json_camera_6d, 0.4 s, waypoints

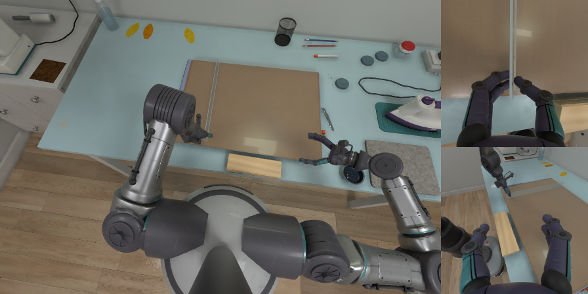R 249 4 563, -80 -23 55, 43 -86 27, 68, tips 0 -39 99, 8 40 99, -8 40 99. L -57 -45 784, 25 4 97, 96 8 -25, 1, tips 0 5 95, 8 -9 96, -8 -7 97. Camera 759, 0 -37 -93
{"right": {"position": [0.249, 0.004, 0.563], "rotation": [-0.414, -0.457, -0.787, 0.434, -0.859, 0.271], "gripper": 0.068, "thumb": [0.000, -0.039, 0.099], "index": [0.008, 0.040, 0.099], "middle": [-0.008, 0.040, 0.099]}, "left": {"position": [-0.057, -0.045, 0.784], "rotation": [0.090, -0.996, 0.017, 0.964, 0.082, -0.253], "gripper": 0.001, "thumb": [0.000, 0.005, 0.095], "index": [0.008, -0.009, 0.096], "middle": [-0.008, -0.007, 0.097]}}

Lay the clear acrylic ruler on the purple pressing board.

{"right": {"position": [0.221, 0.027, 0.620], "rotation": [-0.602, -0.434, -0.670, 0.309, -0.901, 0.306], "gripper": 0.080, "thumb": [0.000, -0.046, 0.096], "index": [0.008, 0.045, 0.097], "middle": [-0.008, 0.045, 0.097]}, "left": {"position": [-0.102, -0.049, 0.739], "rotation": [0.066, -0.998, -0.021, 0.957, 0.069, -0.282], "gripper": 0.021, "thumb": [0.000, 0.013, 0.095], "index": [0.008, -0.015, 0.097], "middle": [-0.008, -0.012, 0.096]}}
